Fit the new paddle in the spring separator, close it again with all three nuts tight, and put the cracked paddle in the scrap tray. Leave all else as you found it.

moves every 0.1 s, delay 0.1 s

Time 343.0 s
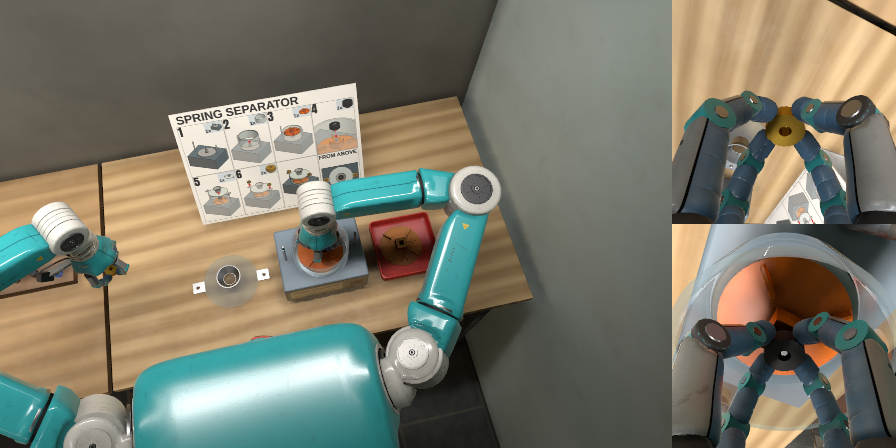C567 R488779357499600500483500402021t500483623i518500622m500517622r484500622e560725360 L381760338500600500401500517020t500516622i515500622m500483622r482500622e334696284

R500498499500550499500t500510494i484500492m499486493r517500491 Li480496488m502523486r521495489
R500498499500543500500t500511494i483500491m499485492r518500490 Li480496488m502523486r521495489
R500499499500534500500i484500492m499486493r517500490 Li480496488m502523486r521495489
R501499499500521500500t500511495m499486494r517500491 Li480496488m502523486r521495489
Rm499486494 Li480496488m502523486r521495489
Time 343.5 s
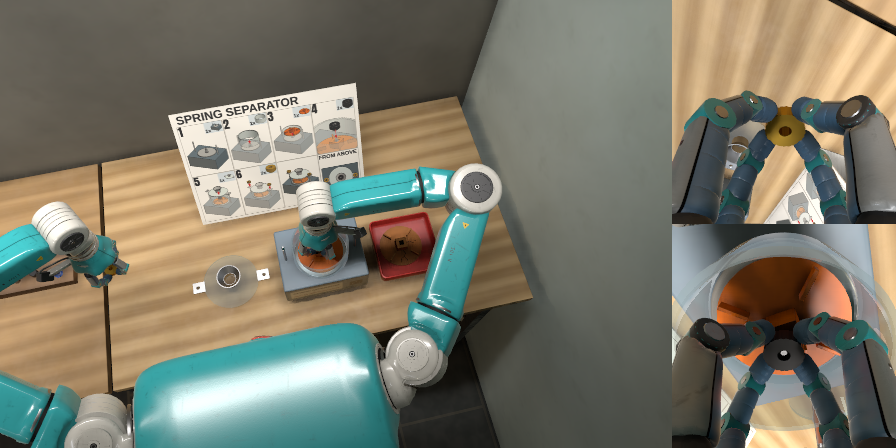C567 R488779357500600501414500449021t500482622i518500622m500517622r483500622e560721360 L381760338500600500401500517020t500516622i515500622m500483622r482500622e334696283

Li480496488m502523486r521495489
Li480495488m502523486r521495489
Rt500509495i486500493m499488494r515500492 Li480495488m502523486r521495489
Rt500504499i494500498m500495498r507500498 Li480495488m502523486r521495489
Rt500499500i501500500m500501500r499500500 Li480495488m502523486r521495489
Rt500498500i502500500m500502500r498500500 Li480495488m502523486r521495489
Rt500497500i503500500m500503500r497500500 Li480495488m502523486r521495489
R500499500t500496500i504500500m500503500r497500500 Li480495488m502523486r521495489
